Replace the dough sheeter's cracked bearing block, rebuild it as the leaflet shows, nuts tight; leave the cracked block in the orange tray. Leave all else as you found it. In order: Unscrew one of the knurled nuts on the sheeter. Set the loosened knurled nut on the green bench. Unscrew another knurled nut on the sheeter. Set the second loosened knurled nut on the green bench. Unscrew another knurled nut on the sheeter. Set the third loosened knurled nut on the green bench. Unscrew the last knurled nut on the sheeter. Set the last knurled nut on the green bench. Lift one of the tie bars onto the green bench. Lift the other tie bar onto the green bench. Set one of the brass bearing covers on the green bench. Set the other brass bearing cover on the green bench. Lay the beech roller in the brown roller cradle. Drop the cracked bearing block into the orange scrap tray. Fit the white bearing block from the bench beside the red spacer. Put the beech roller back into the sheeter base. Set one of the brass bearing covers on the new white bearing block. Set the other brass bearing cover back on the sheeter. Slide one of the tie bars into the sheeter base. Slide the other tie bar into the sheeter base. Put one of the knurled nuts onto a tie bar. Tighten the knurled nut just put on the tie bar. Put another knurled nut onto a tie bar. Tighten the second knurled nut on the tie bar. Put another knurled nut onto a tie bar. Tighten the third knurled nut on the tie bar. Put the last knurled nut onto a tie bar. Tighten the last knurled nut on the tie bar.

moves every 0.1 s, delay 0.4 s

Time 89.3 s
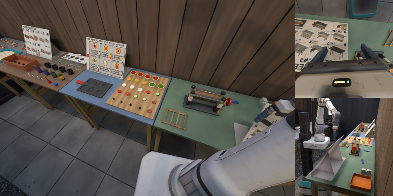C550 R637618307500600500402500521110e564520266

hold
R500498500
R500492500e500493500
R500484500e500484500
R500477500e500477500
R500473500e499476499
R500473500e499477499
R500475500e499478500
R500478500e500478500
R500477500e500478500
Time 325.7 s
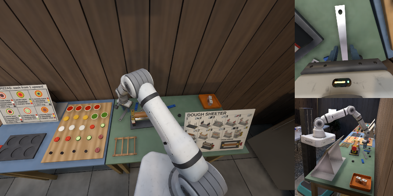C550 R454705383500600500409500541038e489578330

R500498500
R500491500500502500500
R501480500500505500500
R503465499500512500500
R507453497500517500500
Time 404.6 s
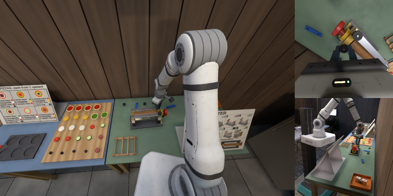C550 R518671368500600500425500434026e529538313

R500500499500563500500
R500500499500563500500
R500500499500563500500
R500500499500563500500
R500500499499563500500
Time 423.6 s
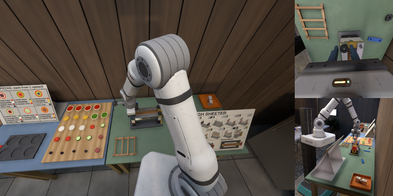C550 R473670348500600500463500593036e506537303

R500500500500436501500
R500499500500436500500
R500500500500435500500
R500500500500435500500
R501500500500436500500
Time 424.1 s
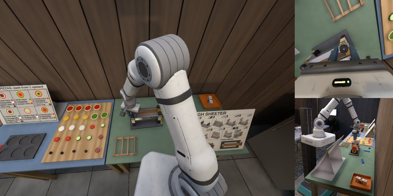C550 R473670348500600500400500508036e506537303

R501499500500436500500
R500499500500436500500
R500500500500435501500
R500500500500435501500
R500500500500436500500
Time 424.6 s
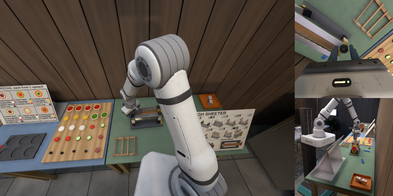C550 R473670349500600500449500414036e506537303

R500499500500436500500
R500500500500435500500
R500500500500435501500
R500500500500436501500
R500499499500436500500
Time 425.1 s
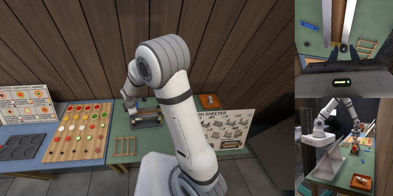C550 R473670348500600499546500411036e506537303

R500499500501440500500
R500500500500460500500
R500500500500483500500
hold
hold
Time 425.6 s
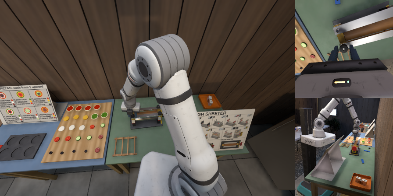C550 R473670348500600499599500511036e506537303

hold
R500500500500512500464
R500500500500526500500
R500500500500543500500
R500500500500556500500
R500500500500563500500
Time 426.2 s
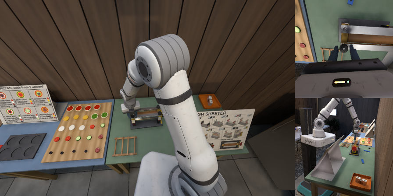C550 R473670348500600500596500526036e506537303

R501500500500564500500
R501500500500564500500
R501500500500565500500
R501500500500565499500
R501500500500564499500
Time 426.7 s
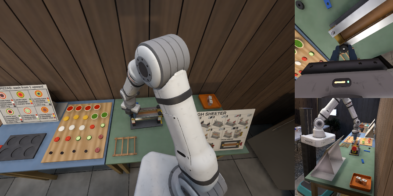C550 R473670348500600499583500444027e506537303

R501500499500564499500
R501500499500565499500
R501500499500565499500
R501500499500564499500
R501500499499564500500
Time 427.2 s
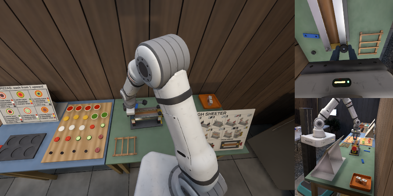C550 R473670349500600500486500401027e506537303

R501500499499565500500
R501500499499565499500
R501500498499564500500
R501500498499564500500
R500500498500564500500
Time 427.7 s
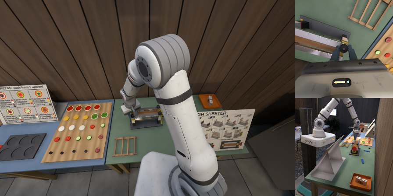C550 R473670349500600500405500469027e506537303

R500500498500565500500
R500500498499565500500
R500500499499565500500
R500500499499564500500
R500500499499564500500
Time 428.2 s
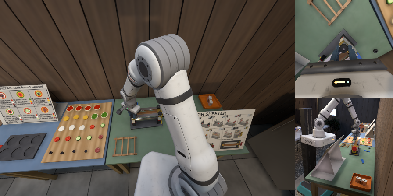C550 R473670348500600500423500564027e506537303

R500500499499558500514
R500500499499528500509
R500500499499493500500
R500500500500461500500
R500500500500445500500
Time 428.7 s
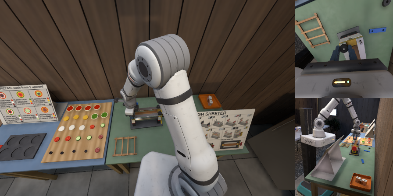C550 R473670348500600500524500597027e506537303

R500500500500437500500
R500500500500436500500
R500500500500435500500
R500499500499435500500
R500499500499435500500
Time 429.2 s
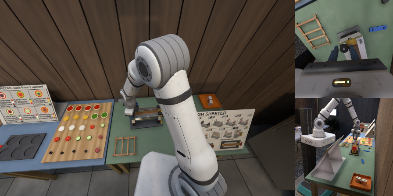C550 R473671348500600500496500600036e506537303

R500500500500436501500
R500500500500436501500
R500500500500436500500
R500500500500435500500
R500500500500435500500
